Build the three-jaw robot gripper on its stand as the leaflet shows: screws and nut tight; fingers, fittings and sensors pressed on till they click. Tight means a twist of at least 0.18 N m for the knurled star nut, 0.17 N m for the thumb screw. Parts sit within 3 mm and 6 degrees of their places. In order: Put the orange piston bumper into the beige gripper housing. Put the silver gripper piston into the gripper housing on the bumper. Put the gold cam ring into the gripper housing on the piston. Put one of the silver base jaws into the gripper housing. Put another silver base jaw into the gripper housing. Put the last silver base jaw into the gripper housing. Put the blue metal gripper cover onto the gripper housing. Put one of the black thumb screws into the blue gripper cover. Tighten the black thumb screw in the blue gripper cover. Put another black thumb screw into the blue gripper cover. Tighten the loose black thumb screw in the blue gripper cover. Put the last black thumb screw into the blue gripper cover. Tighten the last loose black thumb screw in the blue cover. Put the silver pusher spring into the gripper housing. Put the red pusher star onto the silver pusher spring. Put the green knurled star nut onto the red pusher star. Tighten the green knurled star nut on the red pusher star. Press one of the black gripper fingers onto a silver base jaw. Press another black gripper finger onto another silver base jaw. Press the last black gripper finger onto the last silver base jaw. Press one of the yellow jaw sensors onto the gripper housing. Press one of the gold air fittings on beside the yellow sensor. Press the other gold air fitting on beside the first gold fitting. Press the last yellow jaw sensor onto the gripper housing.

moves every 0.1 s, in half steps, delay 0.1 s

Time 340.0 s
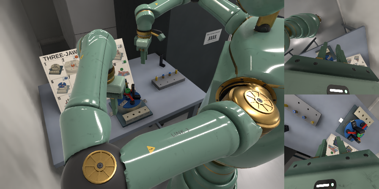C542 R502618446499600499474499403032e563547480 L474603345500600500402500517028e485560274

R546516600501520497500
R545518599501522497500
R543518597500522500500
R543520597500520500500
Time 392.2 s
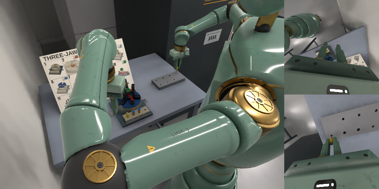C542 R554655486500600500413500452012e620573497 L474603345500600500402500517028e485560274

hold
R500498500
hold
R498496494
R486488473
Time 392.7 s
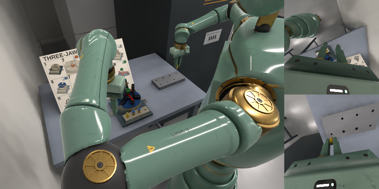C542 R554652486500600500412500452012e621572497 L474603345500600500402500517028e485560274

R471476449
R458470428502500499500
R449468414e422480506
R446474407e407482501
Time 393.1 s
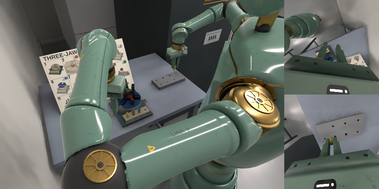C542 R547648474500600501412500452012e613571498 L474603345500600500402500517028e485560274

R446476407e400486493
R447482404e398490487
R445482405
R443486405
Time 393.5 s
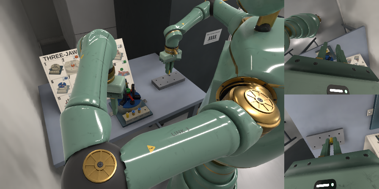C542 R535643453500600501412500452012e592567497 L474603345500600500402500517028e485560274

R443488403
R443492403
R443496403
R443500403
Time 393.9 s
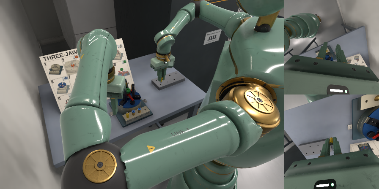C542 R522641433500600500412500452012e569567489 L474603345500600500402500517028e485560274

R443504403
R443510405
R444518407501500502500
R450534418
